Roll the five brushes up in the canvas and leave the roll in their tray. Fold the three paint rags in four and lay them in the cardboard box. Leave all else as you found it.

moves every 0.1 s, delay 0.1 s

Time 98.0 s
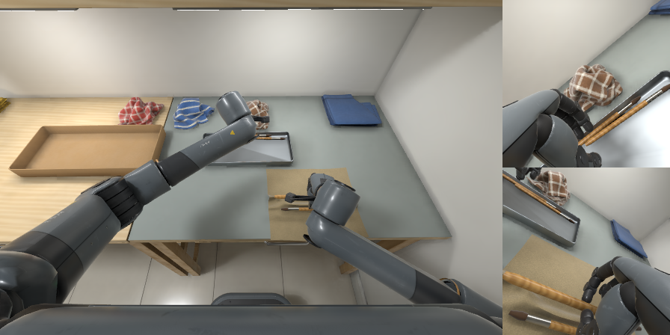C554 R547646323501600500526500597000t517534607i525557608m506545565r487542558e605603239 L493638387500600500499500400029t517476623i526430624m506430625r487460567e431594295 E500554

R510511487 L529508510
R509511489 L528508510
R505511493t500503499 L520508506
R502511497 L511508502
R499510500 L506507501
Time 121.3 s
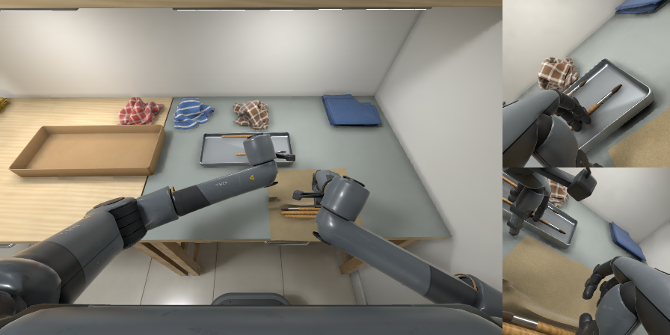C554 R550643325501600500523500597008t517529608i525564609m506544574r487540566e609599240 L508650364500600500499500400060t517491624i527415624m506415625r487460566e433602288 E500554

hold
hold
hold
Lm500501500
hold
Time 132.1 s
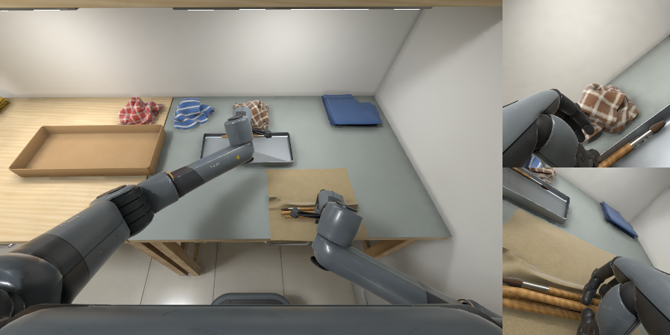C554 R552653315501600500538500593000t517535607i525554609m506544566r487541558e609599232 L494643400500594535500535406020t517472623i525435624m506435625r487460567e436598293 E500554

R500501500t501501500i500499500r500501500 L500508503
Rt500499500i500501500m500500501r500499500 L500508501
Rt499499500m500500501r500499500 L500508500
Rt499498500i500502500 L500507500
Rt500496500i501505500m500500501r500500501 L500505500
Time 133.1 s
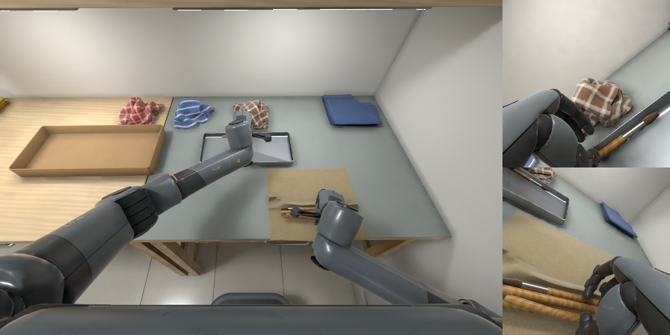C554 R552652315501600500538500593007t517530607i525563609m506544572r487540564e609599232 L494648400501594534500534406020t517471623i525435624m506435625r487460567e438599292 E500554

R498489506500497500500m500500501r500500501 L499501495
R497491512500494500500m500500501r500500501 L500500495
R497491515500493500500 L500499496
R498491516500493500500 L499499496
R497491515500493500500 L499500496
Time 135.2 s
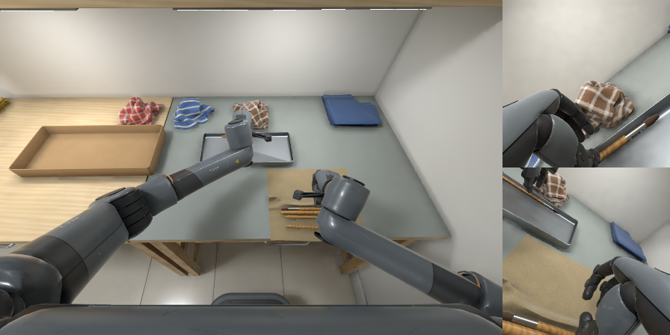C554 R550643325501600500522500597007t517530607i525563609m506544575r487540567e611597241 L494645399500594535500535406020t517472624i525435624m506435625r487460567e436598292 E500554

L500500506
L500503504
L500505502
L499506500
L499506500
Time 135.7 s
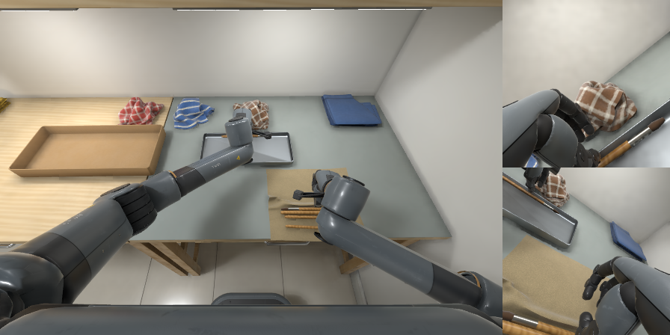C554 R550643325501600500522500597007t517530607i525563609m506544575r487540567e611597241 L494646401500594535500535406020t517472624i525435624m506435625r487460567e438597294 E500554

L499505500
hold
hold
L499504499
L499504497
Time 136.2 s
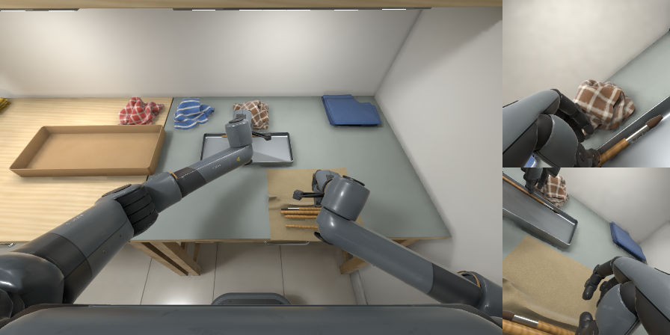C554 R550643325501600500522500597007t517530607i525563609m506544575r487540567e611597241 L494647401500594535500535406020t517471624i525435624m506435625r487460567e439598294 E500554

L499503496
L500502497
hold
hold
Lt500501500
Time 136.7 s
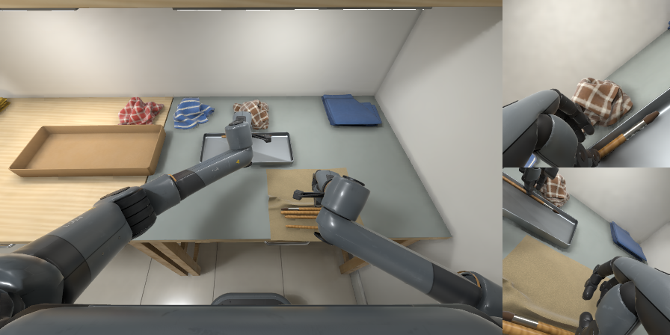C554 R550643325501600500522500597007t517530607i525563609m506544575r487540567e611597241 L494648400500594535500535406020t517471624i525435624m506435625r487460567e438598292 E500554

L500500500
Lt500502499i500499500m500499499
L500496498498500500500t500503499i500497500m500497499
L500491496495500500500t500502500i500498500m500498500
L500489495493500500500t500504500i500496500m500496500
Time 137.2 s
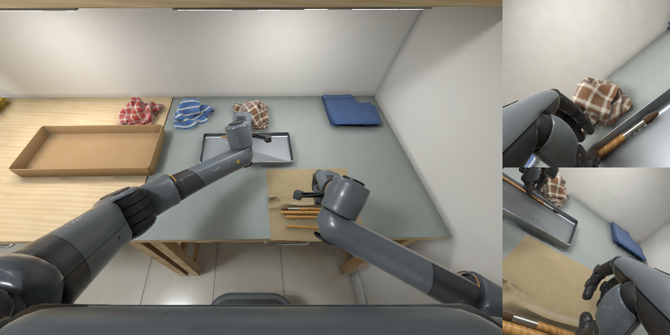C554 R550643325501600500522500597007t517530607i525563609m506544575r487540567e611597241 L494647399500594534500534406023t517473623i525434624m506434624r487460567e437598292 E500554

L500490494492500500500t500502500
L501494493492500500500t500504500i500495500m500495500
L501498492492501501500t500502500i500498500m500498500
L500502491492500501500t500505500i500495500m500495500
L500503491492500500500t500502500i500498500m500498500
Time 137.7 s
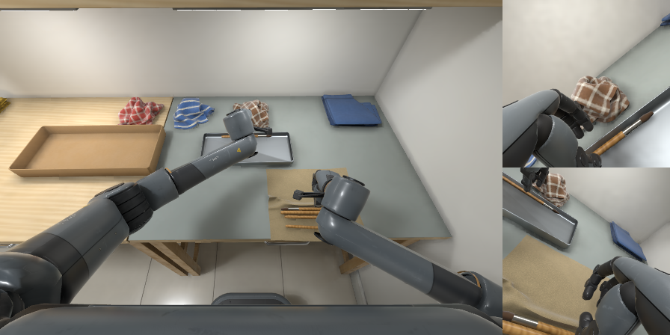C554 R550643325501600500522500597007t517530607i525563609m506544575r487540567e611597241 L494644395500598520499520402033t516477623i526428625m506429624r487460567e436597294 E500554

L500503492492500500500t500506500i500495500m500494500
L500502492492500500500t500502500i500499500m500498500
L500503492491500500500t500506500i501495500m500495500
L499504492491500500500m500496500
L500502495
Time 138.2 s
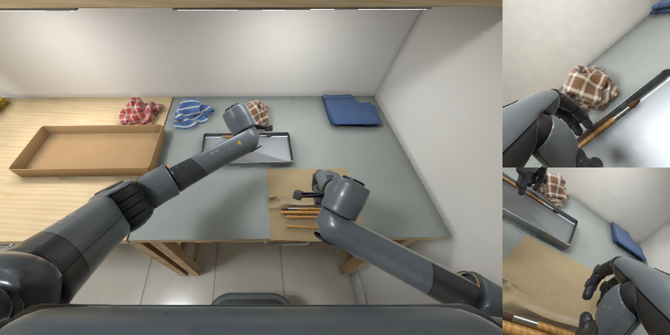C554 R550643325501600500522500597007t517530607i525563609m506544575r487540567e611597241 L494645390500600505499505400043t516483623i526424625m506423624r487460567e437596295 E500554

L500500498498500500500
Li500499500
hold
L500500500
L500503500
L500506500
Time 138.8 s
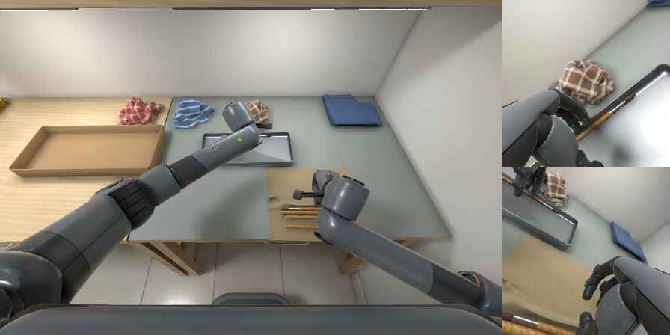C554 R550643325501600500522500597007t517530607i525563609m506544575r487540567e611597241 L494646389500600500499500400050t516486623i527420625m506420624r487460567e437595295 E500554

L500508500
L500508500e500499501
L500507499
Lm500498501
hold
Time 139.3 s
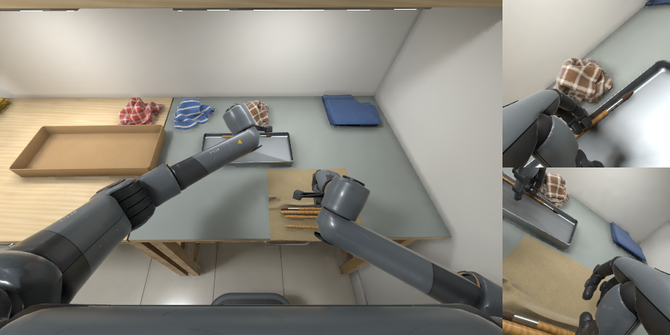C554 R550643326501600500522500597007t517530607i525563609m506544575r487540567e610597241 L494648389500600501499501400049t516486623i527420624m506421624r487460567e437595296 E500554

Lm500498501
Lm500497501
L499505499
L499505497
L499505496m500497501
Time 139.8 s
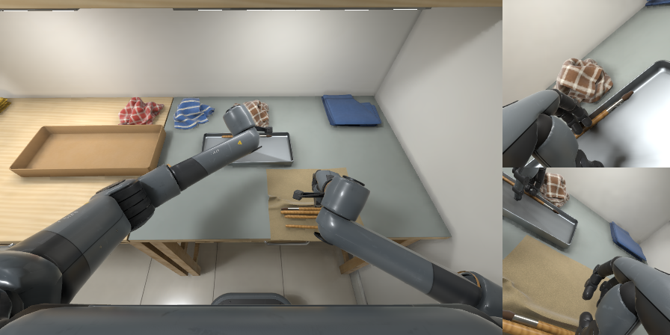C554 R550643326501600500522500597007t517530607i525563609m506544575r487540567e610597241 L494648389500600502499502400049t516486623i527420624m506421624r487460567e437596295 E500554

L499504496i500499501
L499504496m500498501
L499504496
L499503497i500498500
hold
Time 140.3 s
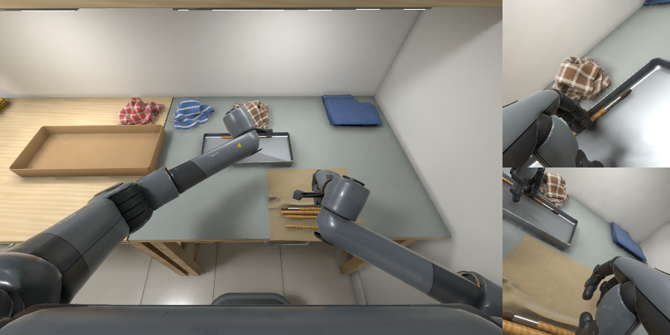C554 R550643325501600500522500597007t517530607i525563609m506544575r487540567e611597241 L494649387500600501499501400050t516486623i526421625m506419625r487460567e436597294 E500554

L499503500
hold
L499502500i500500499m500499500
L499499500
L499495501
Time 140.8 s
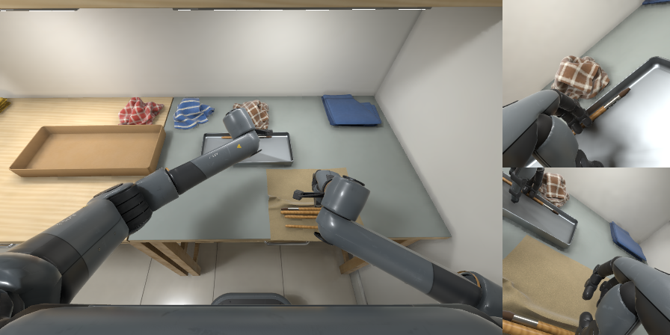C554 R550643325501600500522500597007t517530607i525563609m506544575r487540567e610597241 L494649386500600501499501400050t516486623i527419625m506420625r487460567e436597294 E500554

L499494505
L500496510m500501500
L501500508i500500501
L500504504
L500505500
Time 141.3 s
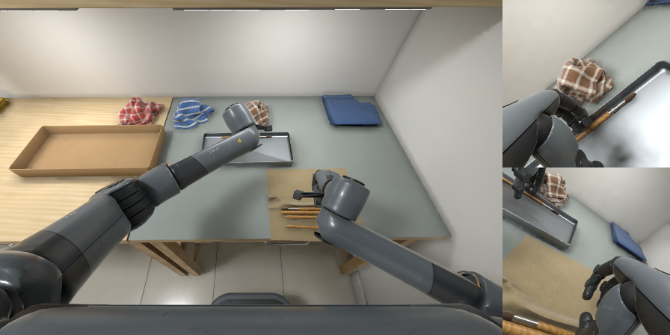C554 R550643325501600500522500597007t517530607i525563609m506544575r487540567e610597241 L494648389500600500499500400050t516486623i527419624m506420625r487460567e437595295 E500554

L499506499m500498500
L499506499
L499506497
L499506496m500496501
L499505495
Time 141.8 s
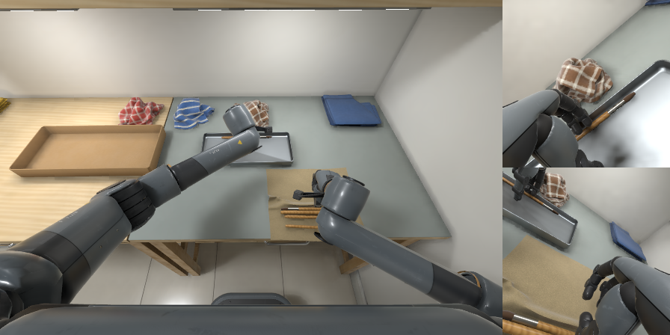C554 R550643325501600500522500597007t517530607i525563609m506544575r487540567e610597241 L494649389500600501499501400049t516486623i527420625m506422624r487460567e437596295 E500554

L499506494
L499506494i500502499m500496501
L499507494
L499507494i500505499m500497501
L499507495i499507500
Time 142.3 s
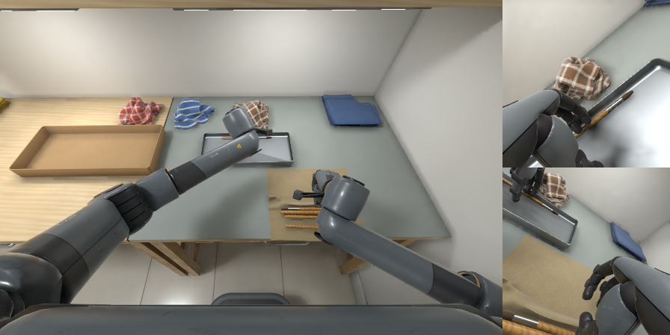C554 R550643325501600500522500597007t517530607i525563609m506544575r487540567e611597241 L494649387500600502499502400053t516486623i527416624m506420624r487460567e436597294 E500554

Li499508500
Li499509500
Li499510500
Li499509500m500499500
L499508498
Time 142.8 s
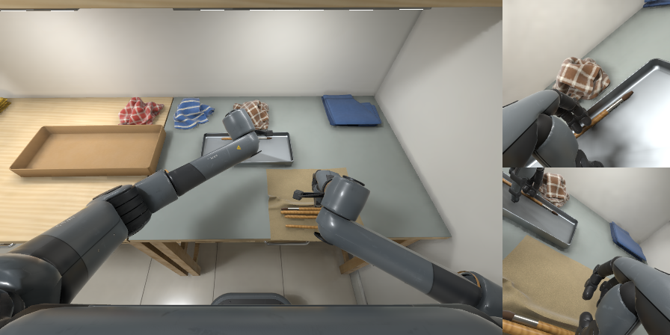C554 R550643326501600500522500597007t517530607i525563609m506544575r487540567e611597241 L494649386501600502499502400050t516487623i527420624m506420625r487460567e435598293 E500554

Li500499500m500497501
Li500495500
Lm500496502
Li500496501
Li500495501m500496503
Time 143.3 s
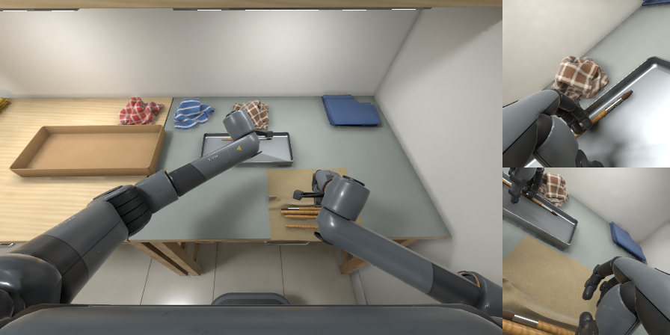C554 R550643326501600500522500597007t517530607i525563609m506544575r487540567e611597241 L494649386500600502499502400048t516486623i526423624m506421624r487460567e435598293 E500554

hold
Li500495500m500496502
Li501495500
L498505501i501494500
L499500502
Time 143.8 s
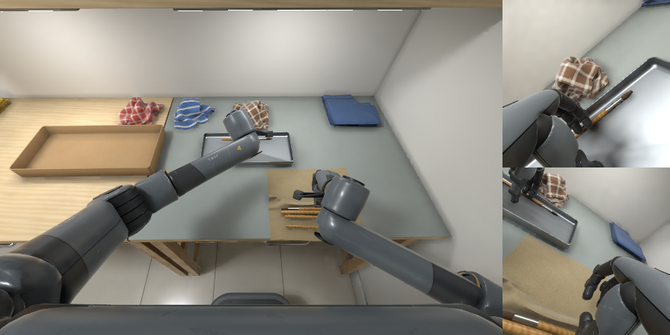C554 R550643326501600500522500597007t517530607i525563609m506544575r487540567e611597241 L494649386500600502499502400049t516486623i526422625m506420625r487460567e435598293 E500554

L499495505i500498500
L500493510i500502500m500502499
L500498510i500503500m500503498
L501502506
L501506502
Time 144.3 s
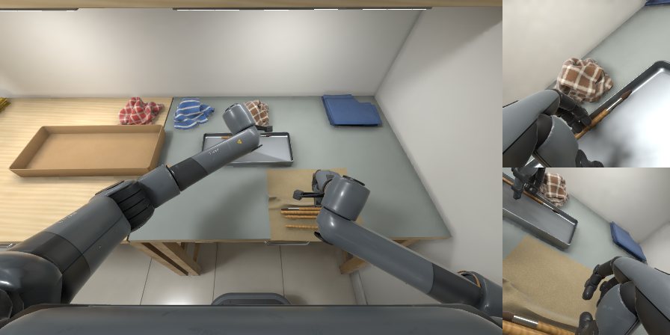C554 R550643325501600500522500597007t517530607i525563609m506544575r487540567e611597241 L494647389500600500499500400052t516486623i527419625m506419625r487460567e437596295 E500554

L500507500
L499507499m500498501
L499508498
L499508498i500501500
L499509497m500497501
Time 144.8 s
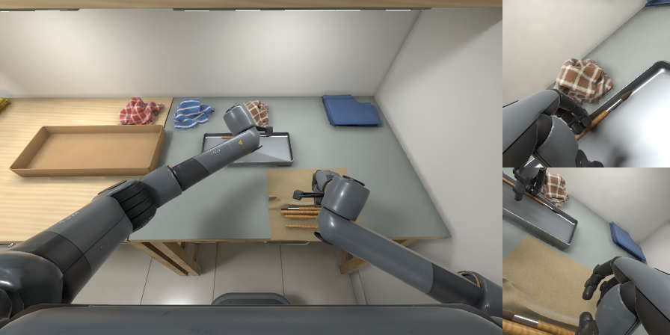C554 R550643326501600500522500597007t517530607i525563609m506544575r487540567e611597241 L494648390500600502499502400050t516487623i527419625m506421624r487460567e438596295 E500554

L499509496t501499500i500501500m500499500
L499509495t501494500i500503500m500502500r500500499
L499509495t501488499i499507500m500506499r500500497
L499509494t501480497i499513499m500510498
L498509493t501483497i499514499m500509498r500500497
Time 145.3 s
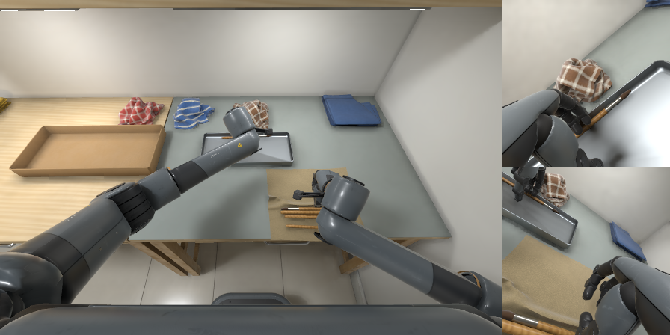C554 R550643326501600500522500597007t517530607i525563609m506544575r487540567e611597241 L494649388501600503499503400045t517481623i527416624m506423624r487460565e437597294 E500554

L498507494t499508501i500501500m500497501r500500502
L500500496t499514503i500497501m500495502r500500503
L500500495i500496501
L499500495t500505501i500499501m500500501
L499501495t500503500i500501500
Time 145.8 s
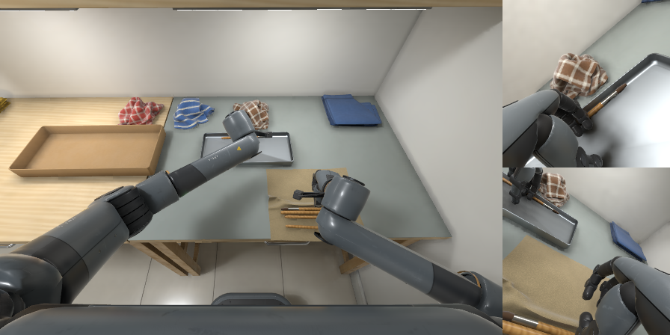C554 R550643325501600500522500597007t517530607i525563609m506544575r487540567e611597241 L494651385500600500499500400039t517480623i526424625m506425624r487460566e436598292 E500554

L499501495t500499500i500502500m500502500e495500499
L500501495t500499500i500503500
L500501495t500498500i500501500
L500501496t501490498i500505499m500505498r500500499
L500501496t501482496i499509498m500509497r500500497
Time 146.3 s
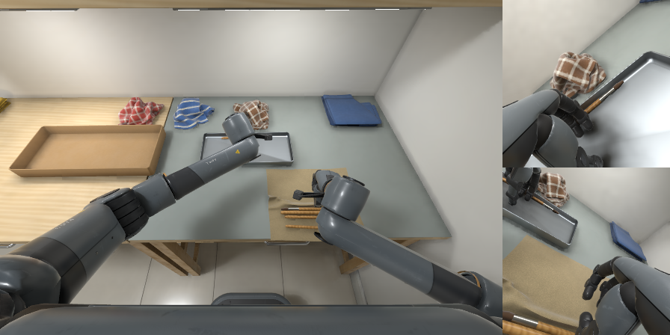C554 R550643325501600500522500597007t517530607i525563609m506544575r487540567e611597241 L494651383500600500499500400037t517480624i526426625m506427625r487460566e434599291 E500554

L500500496t502479495i499511498m500511497
L500500496t501484495i499509498m500509498r500500497
L500499496t499513503i500496501m500495502r500500503
L500499496m500492503
hold
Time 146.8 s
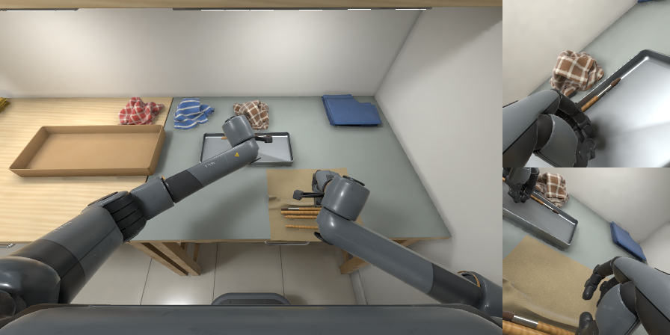C554 R550643325501600500522500597007t517530607i525563609m506544575r487540567e611597241 L494651380500600500499500400007t518461619i525437623m506437622r487460564e432600290 E500554

hold
hold
L500497502
L499492503
L494480502
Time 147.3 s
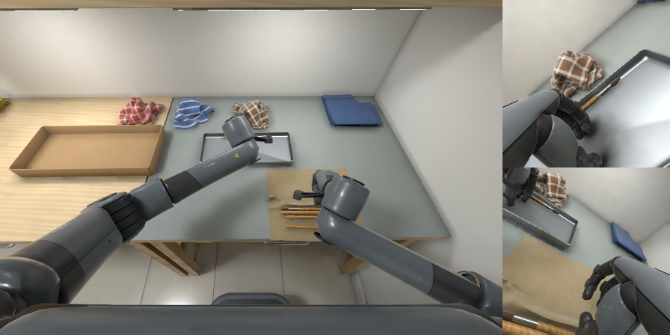C554 R550643325501600500522500597007t517530607i525563609m506544575r487540567e610597241 L494650380500600500499500400030t517477623i526431624m506430624r487460567e432600290 E500554

R499500502 L487470499
R491498511 L473475494
R483497521 L459485490e464499488
R479496527 L451491489e460498483
R479496528 L450491490e462496481
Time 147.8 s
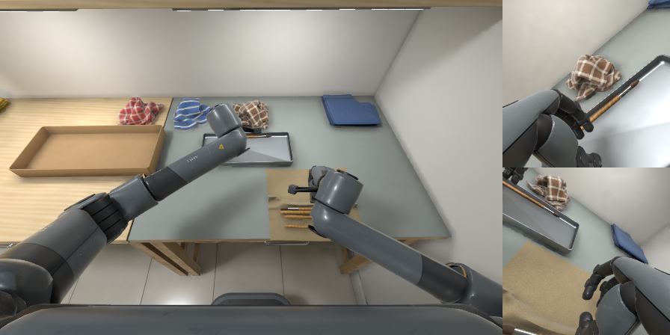C554 R546642330501600500522500597007t517530607i525563609m506544575r487540567e607600246 L482639378500600501499501400030t517477623i526430624m506430624r487460567e421598288 E500554

R480496528 L451491489e464495480
R480496527 L454491489
R474497532 L457493488
R468498536e470503539 L461495488
R464500539e467500540 L463497487
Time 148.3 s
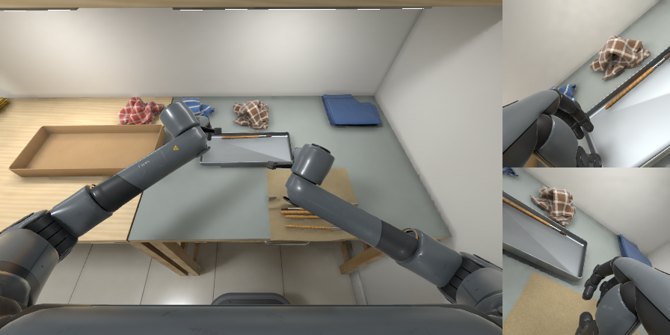C554 R535641346501600499522500597007t517530607i525563609m506544575r487540567e595605263 L457634372500600501499501400030t517477623i526430624m506430624r487460567e403596277 E500554

R462500539e464498537 L465497487
R461499538e461495535 L466496486
R461499538t500499501i500501500e460492534 L468496487
R463503537e460490530 L480499492
R464509535501501500500t500499500e459489526 L493500497
